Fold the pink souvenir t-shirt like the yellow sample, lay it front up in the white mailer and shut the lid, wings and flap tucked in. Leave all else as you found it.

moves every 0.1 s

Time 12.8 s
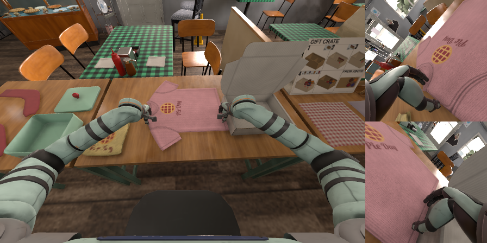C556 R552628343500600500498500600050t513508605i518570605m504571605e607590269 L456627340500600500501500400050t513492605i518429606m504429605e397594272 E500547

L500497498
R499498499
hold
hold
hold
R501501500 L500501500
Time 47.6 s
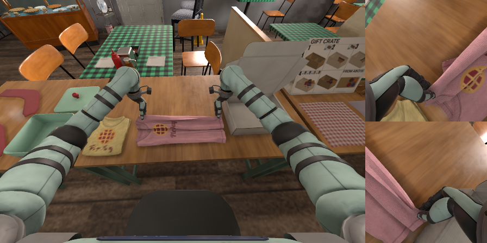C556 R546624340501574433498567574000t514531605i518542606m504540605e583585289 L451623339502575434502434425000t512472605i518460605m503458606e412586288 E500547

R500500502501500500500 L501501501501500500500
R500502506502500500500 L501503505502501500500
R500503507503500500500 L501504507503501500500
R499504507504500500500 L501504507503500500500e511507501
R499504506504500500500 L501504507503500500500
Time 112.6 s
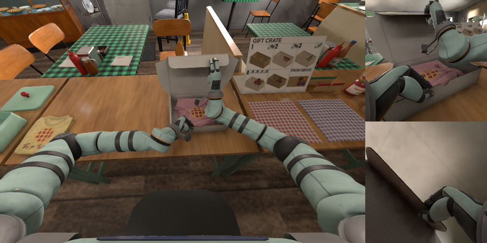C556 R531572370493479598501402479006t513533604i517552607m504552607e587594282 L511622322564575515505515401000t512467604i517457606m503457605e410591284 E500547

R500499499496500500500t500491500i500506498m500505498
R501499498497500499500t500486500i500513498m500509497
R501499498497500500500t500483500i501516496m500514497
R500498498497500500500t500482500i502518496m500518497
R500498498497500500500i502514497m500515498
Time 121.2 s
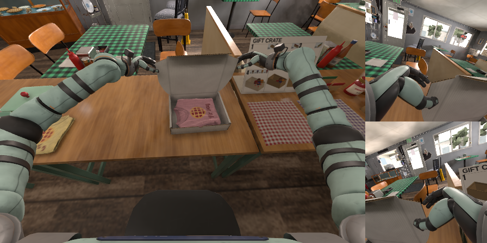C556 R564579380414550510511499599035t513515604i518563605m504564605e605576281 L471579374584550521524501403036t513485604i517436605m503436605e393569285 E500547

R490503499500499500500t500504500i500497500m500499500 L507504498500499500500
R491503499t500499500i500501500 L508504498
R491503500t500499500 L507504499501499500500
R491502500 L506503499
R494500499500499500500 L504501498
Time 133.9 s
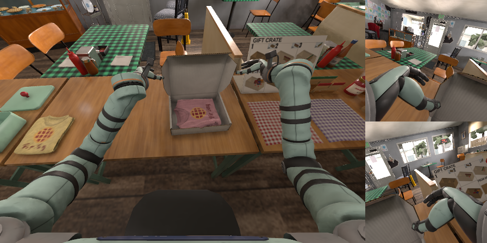C556 R564576366430551550558501581049t513509605i518570605m504570605e594602270 L473576356559551563573500432049t513491605i518430605m503430605e420602279 E500547

L498497497
hold
hold
hold
R503498503500495499500 L495499504500505500500
R506498506500491499500 L491499508500510501500
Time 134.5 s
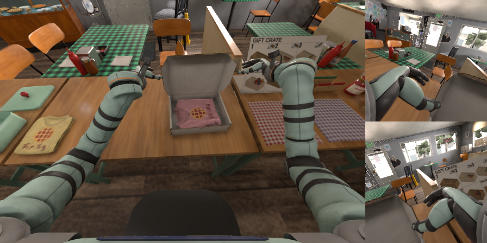C556 R565576367428552546554501584049t513509605i518570605m504570605e595601270 L472576358562551560570500428049t513491605i518430605m503430605e418601279 E500547

R506498507500490499500 L490499509500512501500
R505498507500490499500 L491499509499512501500
R503499507500490499500 L493499510499512501500
R502499507500490498500 L496499510500511501500
R501499508500490498500 L497499510500511501500
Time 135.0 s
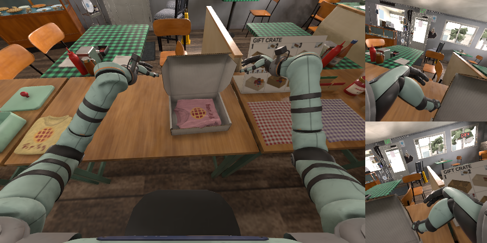C556 R567576371421554531537500593049t513509605i518570605m504570605e598595273 L469576363572553544552501415049t513491605i518430605m503430605e407595279 E500547

R500499508500490499500 L498499510500512501500
R498500509500490499500 L499499510500511501500
R496500509500490498500 L502500510500510501500
R492500509500491498500 L505500511500509501500
R489500510500491499500 L508501512500509501500
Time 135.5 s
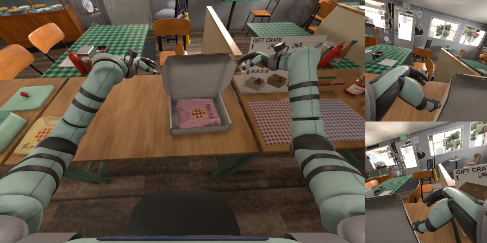C556 R565577376418556515518500598049t513509605i518570605m504570605e596588280 L471577369578555529534501406049t513491605i518430605m503430605e405589282 E500547

R488501509500491499500 L509501512500509501500
R488501508500491499500 L509501510499509501500
R489500506500491499500 L509500507499510501500
R490500504500491499500 L508499504500509501500
R491499501500495499500 L507499500500505500500
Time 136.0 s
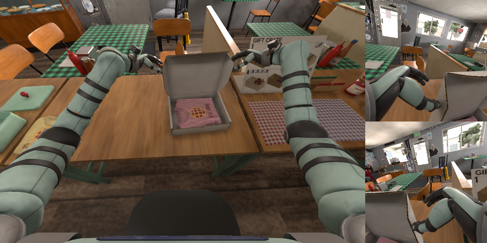C556 R559578380418557501501500600049t512508605i518570605m504570605e591582287 L476578373581557515517501401049t513491605i518430605m503430605e408585287 E500547

R493499497t500502499 L507499498t500500499
R494499495 L507499496
R494499495 L507498496
R494498495t501501500 L506499496
R494498495 L506499497
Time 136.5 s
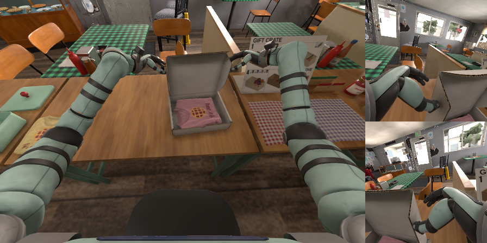C556 R556578378418557501501500600048t512509604i518570605m504570605e591583287 L479578372581557514517500401048t512491604i518430605m503430605e409585287 E500547

R494498496 L506498497
R494498497 L506498497t502500501
R494498497t502500501 L506498498
R494498497 L506499498t503501501
R495498497 L505499499
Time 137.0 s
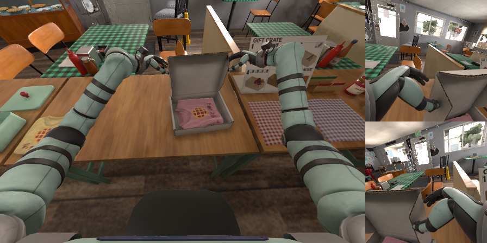C556 R553578377418557501501500600048t512509605i518570605m504570605e590584286 L483578372581557514517500401048t512491605i518430605m503430605e411585288 E500547

R495498498 L505499499
hold
R498498498t503500500 Lt503500500
hold
hold
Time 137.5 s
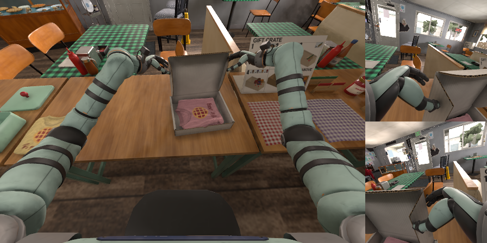C556 R552578377418557501501500600047t512510605i518570605m504570605e590585286 L483578372581557514517500401049t512491605i518430605m503430605e412585288 E500547

R499499498501499500500t502502500i500497500m500497500 L501498497502501501500t502498500i500503500m500503500
R499499496502499500500t501503500i500498500m500499500 L502498495t501498500i500502500m500501500
R499499494503499499500t501507500i500495500m500498500 L502498494502501501500t501493500i500505500m500502500
R499499494503499499500t501512498i500492499m500496499 L502499493502501501500t501488498i499507499m500504499
R499499493502499500500t501513498i500491499 L502499492502501501500t502486498i499509499m500505499
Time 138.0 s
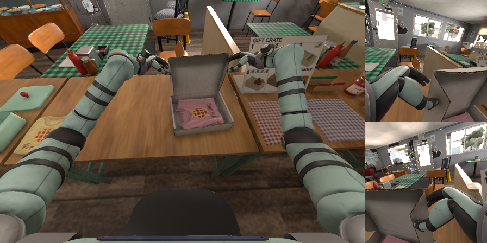C556 R552579375419558501498496600043t512513604i518568605m504568605e590586285 L484578369580558514514504401035t512483604i518437605m503434605e411586287 E500547

R499500492502498500500t501514498i500490499m500495500 L502499493503502501500t501502500i500499500m500501500
R499500491505496499500m500495500 L502499491505503502500t502507501
R498500489508494498500t501513498i500491499 L502500489507505503500t502510502m500498501
R498501487508494498500t501511498i500493499m500497499 L503500488508506504500t503507501i500498500
R498501485508494498500t501509499i500494500m500498500 L504500487508506504500t503505500
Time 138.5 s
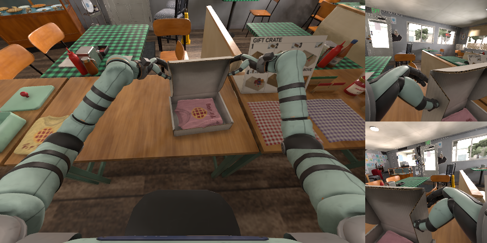C556 R552579370420560501490485598042t512512604i518568605m503567605e592590281 L485579364578561515506517402044t511490605i518434605m503434605e409588285 E500547

R498501484509493498500t501507499i500495500e497510493 L504502486508506504500t503502500
R498501485509493498500t500506499i500496500m500499500e496510494 L503502485508507503500t503500500
R497502485508493498500 L503503486508507503500t503499500
R497503485509493497500t500508499i500494499 L503504486508506504500t503498500
R498503485509493497500t500510499i500492499m501497500 L503503486508507504500t502497500
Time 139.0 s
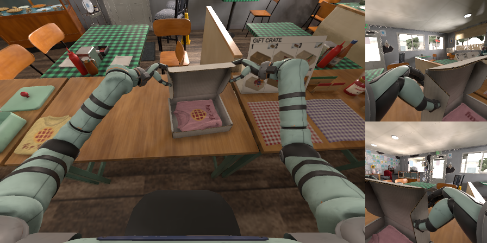C556 R551581362423564502477469592043t513512604i517568605m503568605e592596277 L487581357575564515492531405045t513491604i518434605m503434605e405591281 E500547

R498505485509492498500t500512498i500491499 L504504486508507504500t502496500
R497505486509492498500t499512499 L504505487509507504500t501496500
R498506487509493497500t501508499m500496499 L503505487509507504500t501496500
R498506487509493497500t502503500 L503505488508506503500
R498507488509493498500t502501500i500497500m500498500 L503506488508506503500
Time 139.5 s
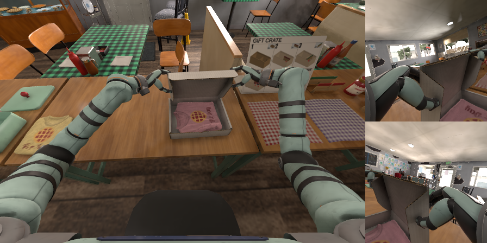C556 R551585356426567503463456582030t512521603i517563605m504563604e592601272 L489585351573567516478545414042t514488604i518434605m503434605e402593277 E500547

R498507488508493498500t501499500i500498500 L503507488508506504500t500497500
R498507488508494498500t500498500 L503507489507507504500
R498508489508494498500i500499500m500501500 L502507490507507504500
R498508490508494498500t500498501 L502507490507506503500t499497500
R498504493505496499500i500499500 L501504493505503502500
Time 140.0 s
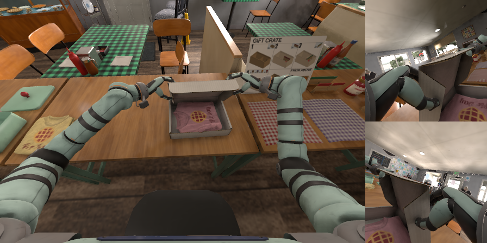C556 R551589350428569506453446570034t512517604i517564605m504563605e591605268 L490589345570569517465554424042t513488604i518433605m503434605e399594274 E500547

Lt499496500
Rt501500500
hold
R499500499t501500500 Li500502500
R499501497502500500500i500499500 L500500498502500500500
R499502495504500500500 L500501496504500500500
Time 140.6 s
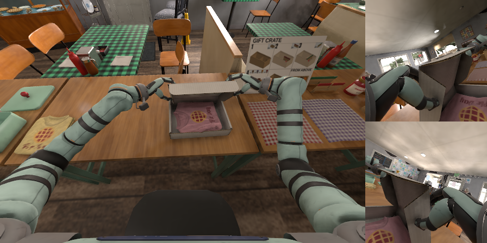C556 R550589350428569507453444568035t511517604i517564605m504563605e590605268 L490589345570569519464556425042t513488605i518433605m503434605e399594273 E500547

R499503494504500500500 L501502494504500500500
R498503494504500500500 L501502494504500500500
R498503494504500500500e492507496 L501502495505500500500i501502500
R499503494504500500500 L501503495505500500500t501496500
R499504495504500500500 L501503495504500500500
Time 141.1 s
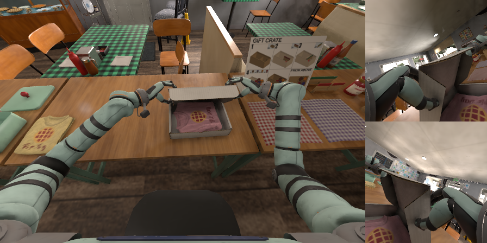C556 R550591347428569513453439563035t511516604i517564605m504563605e588609264 L490591342569568525464562430042t512488605i518434605m503434605e399598270 E500547

R499504495504500501500 L501503495504500500500
R499503494504500501500 L501503495504500500500
R499503495504500500500 L501503495505500500500
R499504495504500500500 L501503494505500500500i500502500
R499504495505500501500 L501504494504500501500
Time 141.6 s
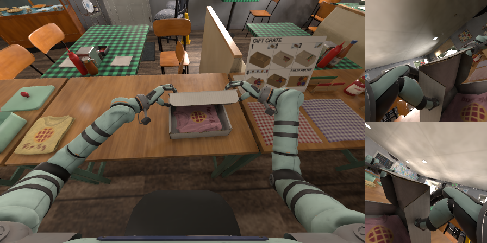C556 R551594345428567518453433558035t511516604i517564605m504563605e586612261 L490593340569566530464568436041t512487605i518434605m503434605e399601266 E500547

R499503495505499501500 L501504495504500500500i499502500
R499503495504499500500 L501503496504500500500
R499504496504500500500 L501503495504500500500
R499504496504500501500 L501504495505500500500
R499504495504500501500 L501504495505500500500
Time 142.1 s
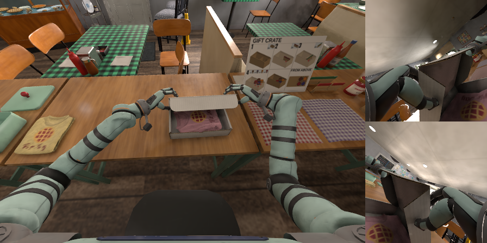C556 R551596343427564523453428552035t511516604i517564605m504563605e583615258 L490596338569563536464573442041t512487605i517434605m503434605e399604262 E500547

R499504495504500500500 L501504496504500501500
R499504496504500500500 L501504496504500501500t501497500
R499504496504500501500 L501504496504500500500
R499503496504500501500 L501504495504500500500
R499503496504500500500 L501504495505500500500
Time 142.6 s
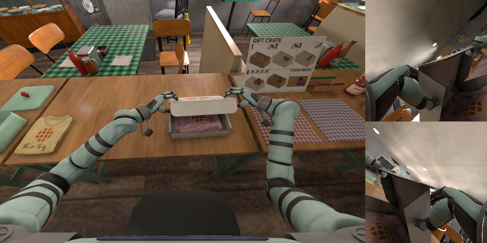C556 R551598341427562528454424546036t511515604i517564605m504563605e581617255 L490598336568561541463577447041t512487605i517434605m503434605e399606259 E500547

R499504496504500500500 L501504496505500500500i501503500
R499504496505500500500 L501504496504500500500
R499504496505500501500 L501505496504500500500t502497499
R499504496504500501500 L501505496504501500500
R499505497504500500500 L501505496504501501500
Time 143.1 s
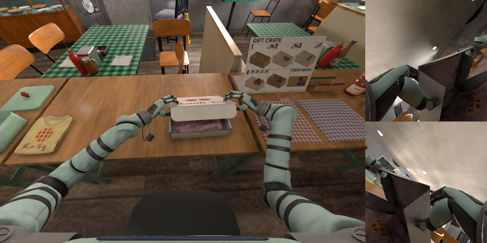C556 R551601339427559534454420540036t511515604i517564605m504563605e578619252 L491601334568557545463581454041t513487604i518434606m503434605e398607256 E500547

R499505497504500500500 L501504496505500501500
R499504497504500501500 L501504496505500500500
R499504497504500501500 L501504497504500500500t501497500
R499505497504500500500 L501505497504500500500
R500505497504500500500e501501496 L501505496504500500500i500502500
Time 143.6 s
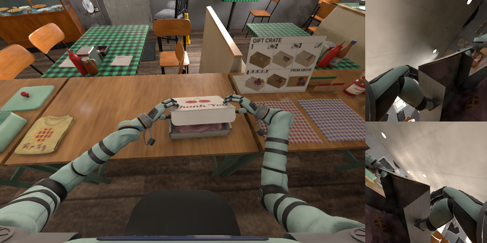C556 R551604338426556538455417533036t511515604i517564605m504563605e576620250 L491604333568554550462584461041t513488604i518434606m503434605e398607255 E500547

R500505497504500500500e503501495 L500505497504500501500
R500505497505500501500e501501496 L500505497504500501500
R500504497505500501500e499501496 L501505497504500500500
R499504497504500500500t501501500e499501497 L501504497504500500500t501497501
R499503498503500500500e500501498 L500502498503500500500
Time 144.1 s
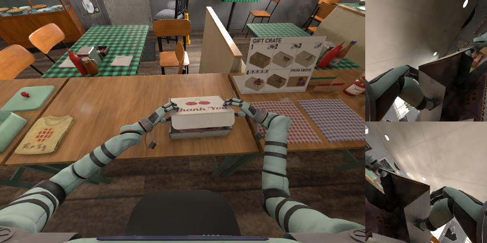C556 R551607337426552543455415526036t512515604i517564605m504563605e577621247 L491607332568550554462587467041t513487605i518434606m503434605e398608253 E500547

Li499503499
Lt500497500
hold
hold
R502499500i500499500 L500498500500502504500
R504499500t500499500i500501500 L499497501500504508500t500498499
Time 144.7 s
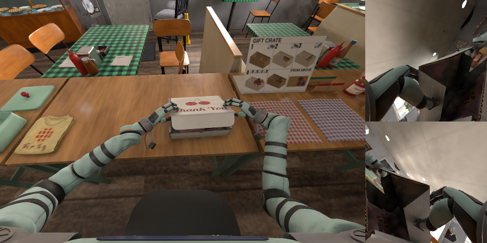C556 R551607337426552543455414526036t512515604i517564605m504563605e577621247 L490607332567552553459586468041t513487605i517434605m503434605e397607254 E500547

R505498500m500501500 L499496502500504510500i501502500
R506498500t500498500i500502500m500503500 L499496501499504510500
R506497500t500497500i500503500m500503500 L500497500499505510500
R505496499t500496500i500503500m500503500 L500497500499505510500
R505493498498502499500t501497500m500502500 L500497500499503507500
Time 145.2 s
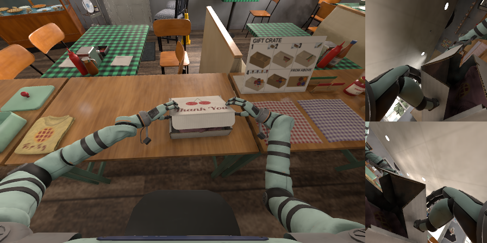C556 R554606337426552543455414526042t511512604i517567605m504566605e579620247 L490606333560564547441576472042t512488604i518433605m503434605e390595263 E500547

R506490497495505497500t501498500m500502500 Lt501497500i500503500
R506485496493507496500
R505480496493508496500
R504477495494507496500 Lt501497500
R504477494494507496500e511496499
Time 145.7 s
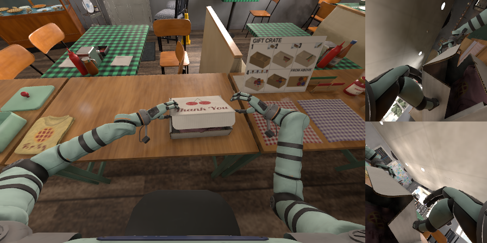C556 R558598336435562545453422541045t512511604i517568605m504568605e585619244 L490606333559566546440574472042t513488604i518433605m503434605e390593265 E500547

R503480494493507496500
R501482494493507496500 Li500504500
R499486493494508496500 Lt501497500
R497489493494508496500
R493491492493507495500
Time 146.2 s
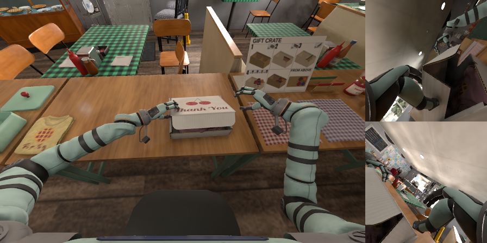C556 R558590333448573544455432558045t512510604i517568605m504568605e591617243 L490606333559566546440574472042t513488604i518433605m503434605e390593265 E500547

R490492490492507495500
R488492489492508495500
R486492489493508495500e502497506 Li500504500
R484492489493508496500e500497509
R482493489493508496500e502495512 Li500505500
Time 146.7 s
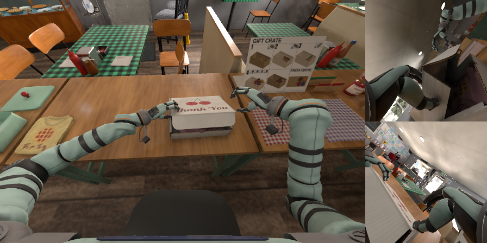C556 R551587327461583540459446574045t512510604i517568605m504568605e594615245 L490606333559566546440574472042t513487604i518433606m503434605e390593265 E500547

R482493489493507495500e503493516
R482494489492507495500e502492520
R481494490492508496500
R480494491493508496500
R481495493493508495500
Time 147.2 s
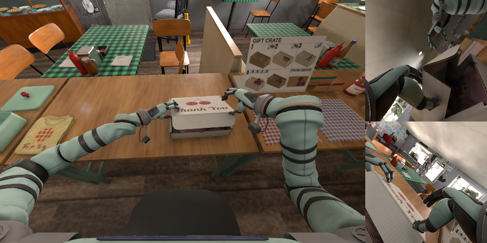C556 R541585322475591532467460586045t512510604i517568605m504568605e595610256 L490606333559566546440574472041t513488604i518434606m503434605e390593265 E500547

R481496494492507496500
R482496495492507496500
R484496496492508495500 Li499504499
R485498498493507496500
R485500499494506497500e487488522
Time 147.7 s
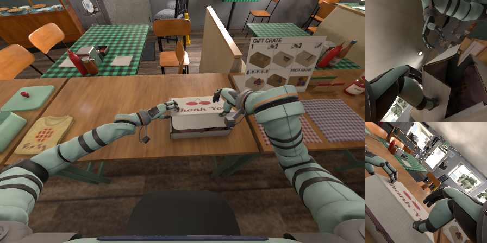C556 R532584320487597522478476594045t512510604i517568605m504568605e591601273 L490606333559566547440574472041t513488604i517434605m503434605e390593265 E500547

R486503499495506497500
R486506500495506496500e494485517
R487508500494505497500e500479518 Li501503500
R488509500494505497500e502478517
R488510500495506497500e501477517
